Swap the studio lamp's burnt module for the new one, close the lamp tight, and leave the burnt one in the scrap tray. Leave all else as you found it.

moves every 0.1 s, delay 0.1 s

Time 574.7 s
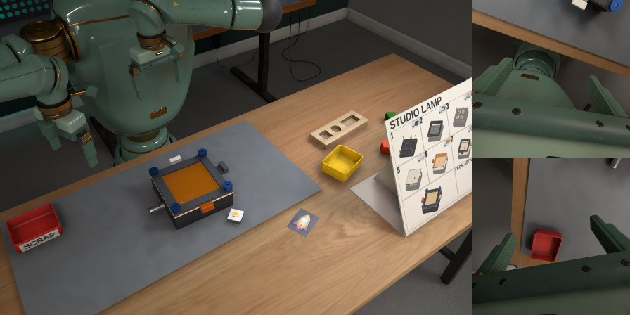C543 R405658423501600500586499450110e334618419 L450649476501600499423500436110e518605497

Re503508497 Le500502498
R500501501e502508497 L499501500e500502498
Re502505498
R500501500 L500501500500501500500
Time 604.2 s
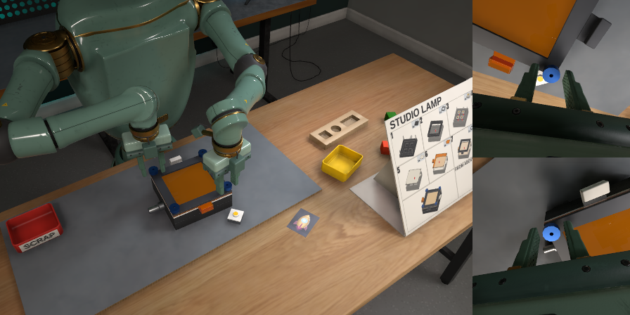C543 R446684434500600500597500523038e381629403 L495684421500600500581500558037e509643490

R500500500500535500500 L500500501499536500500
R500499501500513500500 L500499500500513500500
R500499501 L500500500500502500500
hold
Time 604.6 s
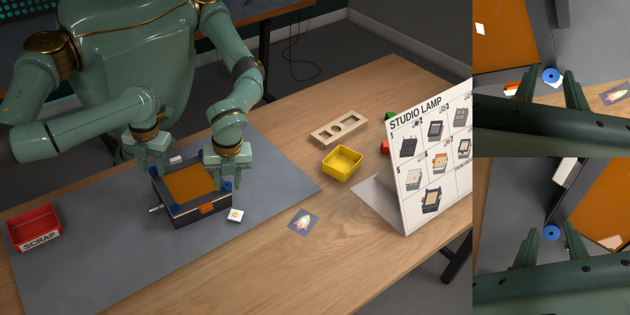C543 R446684434500600501595500470038e380633403 L495684421500600500600500508037e508645490

hold
R500500500499492500463 L500499501500492500463
R499499501499482500500 L500499501500482500500
R499499501500465500500 L500499501501464500500
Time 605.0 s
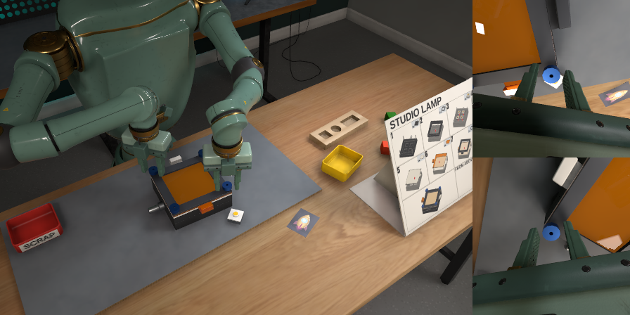C543 R446684434500600500597500474026e381633403 L495684421500600500599500512037e508645490

R499499501500450500500 L500499501501449500500
R499499501500443500500 L500499501501441500500
R499499501500442500500 L500499501501440500500
R499499501500442500500 L500499501502440499500
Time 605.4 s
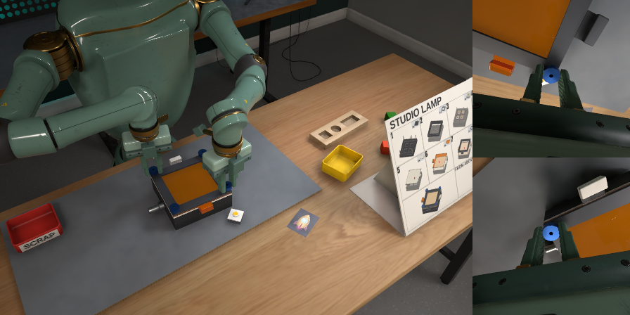C543 R446684434500600500593500537022e381628403 L495684421500600500571501570023e510643490

R499499501500441501500 L500498501502439500500
R499499501500441501500 L500498500501439500500
R499499501500442500500 L500498500501440499500
R499499501500442500500 L499498500501440499500
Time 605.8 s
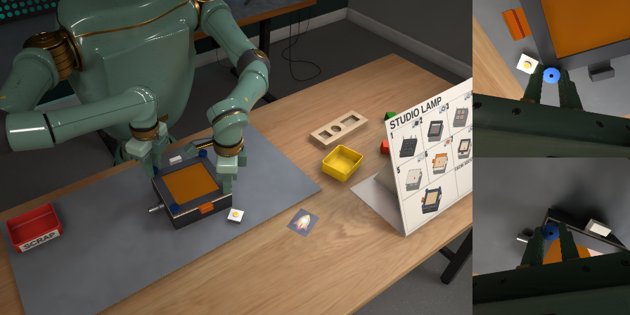C543 R446684434500600500533500594022e381623403 L495685421500600500491500600023e512639490

R499499501500442501500 L499498500502440500500
R499499501500441501500 L499498500502440500500
R499499501500442500500 L499497500501441500500
R499499500501442500500 L499497500501440500500
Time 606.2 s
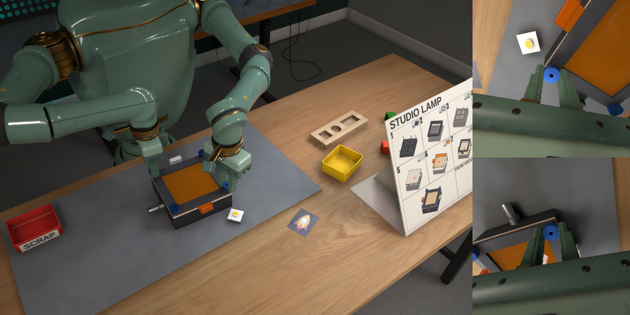C543 R446684434500600500451500587022e382618403 L495685421500600500418500557022e513635490

R499499500500442501500 L499497500501439500500
R499499500500443500500 L500497500501440500500
R499499500500442500500 L500497500501440501500
R499499501500442500500 L499497500501440501500
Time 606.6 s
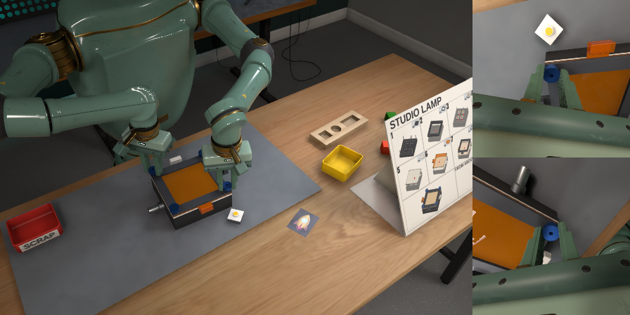C543 R446684434500600500402500521022e382614403 L495685421501600500404501474022e514631490

R499499500500442501500 L499499500501440500500
R500499500500442501500 L499499501501441500500
R500499500501442500500e503487503 L500499501501441500500
R500498500500442500500 L500497501501440500500
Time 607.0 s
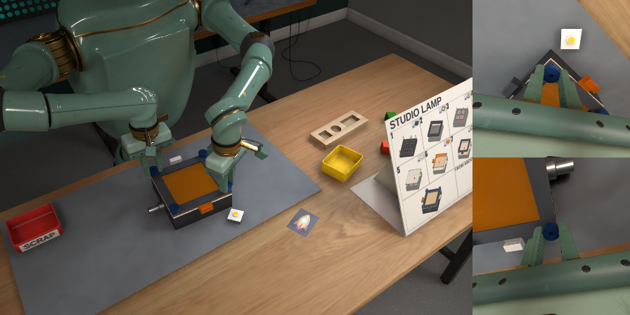C543 R446683434500600500420500440022e383609404 L495684421500600500459500409022e514626490

R500495501500446500500 L499495500501443500500
R500489501500465500500 L499489500500464499500
R500484500 L500484501
R499488500 L500487501500498500500
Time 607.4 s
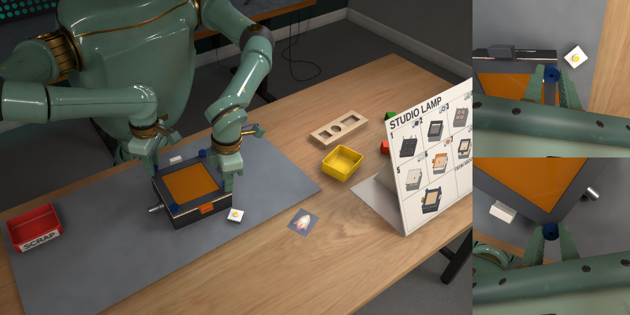C543 R446681434500600500478500402022e384604405 L495682421500600500531500405022e513621490

R499495501
hold
hold
R496501498500508500500 L503502504500509500500
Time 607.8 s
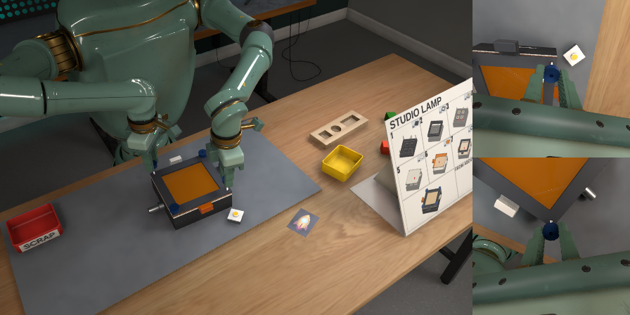C543 R446678434500600500480500402022e383603406 L495679421500600500533500405022e513619490

R491503494500519500500 L507504508499519500500
R484505489500533500500 L513508512499533500500
R480507487500544500500 L517511515500544500500
R481510488499551500500 L518513517500551500500
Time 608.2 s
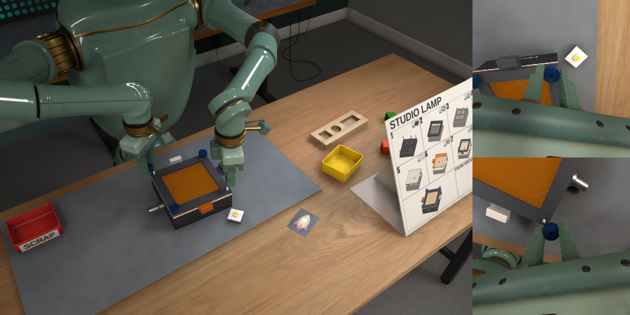C543 R443680431500600500455500411022e378605405 L498681424500600499507499400022e518622493

R485514490499553500500 L517514516500553500500
R491519494500553500500 L514517513499553500500
R496522498500553500500 L509520508499553500500
R499524500499553500500 L504523504499553500500
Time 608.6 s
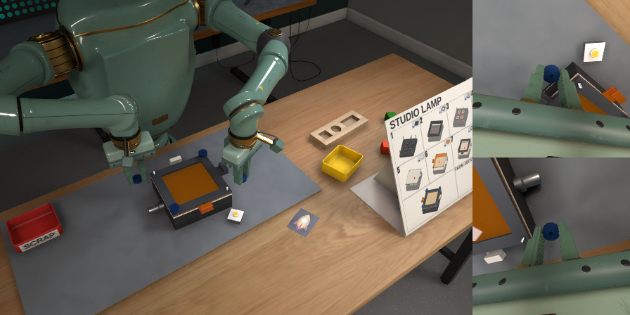C543 R436686427500600500406500466022e370612404 L505687430500600500436500423022e525630499

R500524501499552500500 L501524501500552499500
R500522501500543500500 L500522500499543499500
R500519500500533500500e503514499 L499519500499533500500
R500514500500519500500e501507499 L500513501500519500500
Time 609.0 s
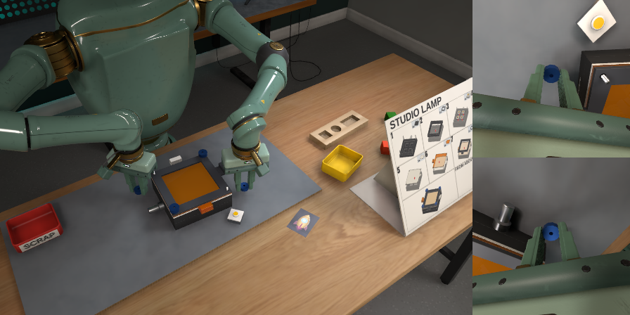C543 R436696427499600500407499536022e371621403 L506697431500600500401500484022e525640500

R500508501500508499500 L500508501500508500500
hold
R499501501500500500500
hold
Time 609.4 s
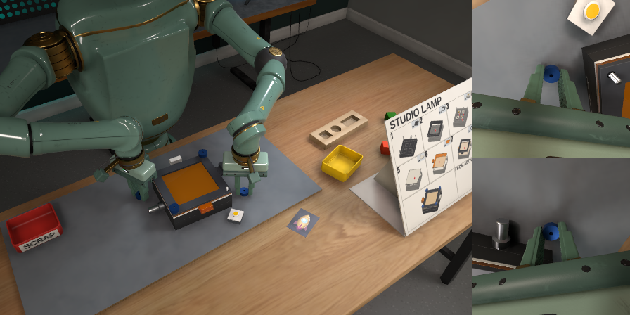C543 R436700427501600500415500553022e371623403 L506701431500600500400500502022e524643500

hold
R499501501500500500516 L500501500500500500516
hold
hold
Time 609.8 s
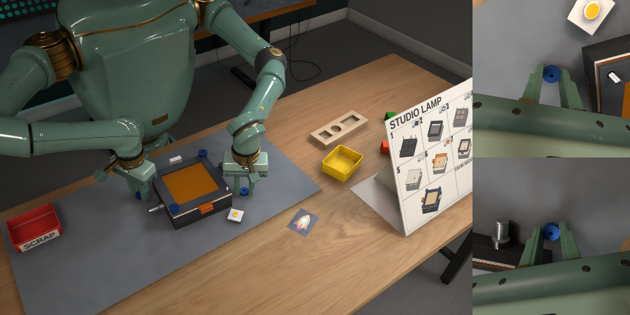C543 R436700427500600500415500553039e371623403 L506701431500600500400500502038e524643500

L499498501
R500497500500504500500 L499496501500505500500
R500494500500513500500 L500494500500514500500
R500488500500527500500 L500489500499528500500
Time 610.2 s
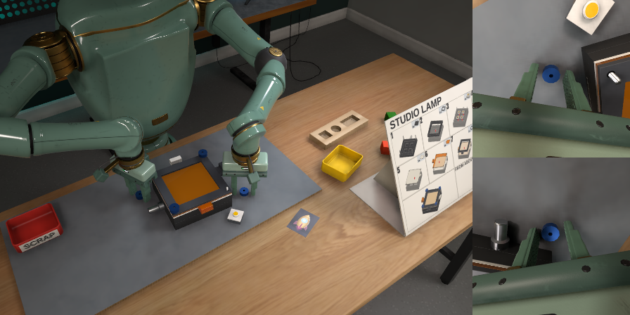C543 R436700427500600500416500554038e371623403 L506701431500600500400500505038e524643500

R500482501500542500500 L500482501499543500500
R500478501500551500500 L500478501499553500500
R500477500500555501500 L499477501499558500500
R500477500500556501500 L499477500499559500500
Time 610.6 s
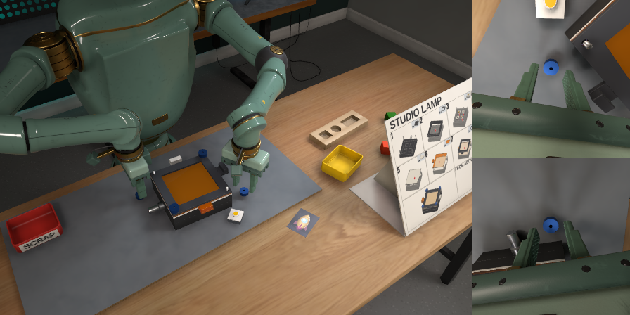C543 R436693427500600500457500590038e369623404 L506694431500600500418500558038e524642500

R500477500499557500500 L500476500499559500500
R500477500499556500500 L500477501499559500500
R500477500500556500500e501495501 L499477501499560500500
R504481497500556501500 L496480503499559500500
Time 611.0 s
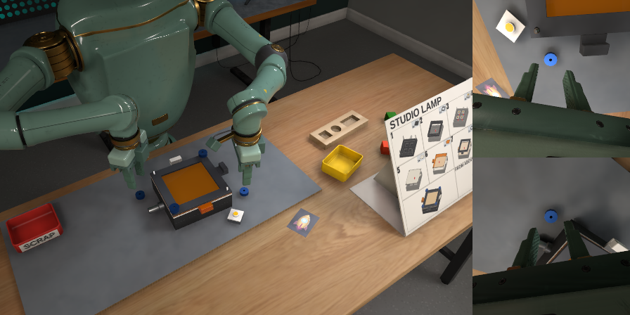C543 R436683427500600500536500593038e367623404 L506684431500600500490500600038e524641499

R509486492500557501500 L491485507499559500500
R514492488500556500500 L486492511499558500500
R518496485499557500500 L482496514499559500500
R521499483499556500500 L479499516499558500500e502507504
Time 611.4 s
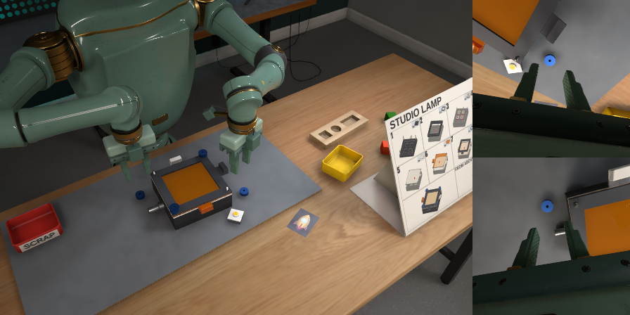C543 R440677424500600500593500536038e370623403 L502678433500600500569500572038e524642499

R522500482499556500500 L477499518499559500500e504502504
R522500481499556500500 L477500518500559500500e504500504
R521500482500556500500 L478500518500559500500e504499503
R522499482500557499500 L477500518500559500500e502500502
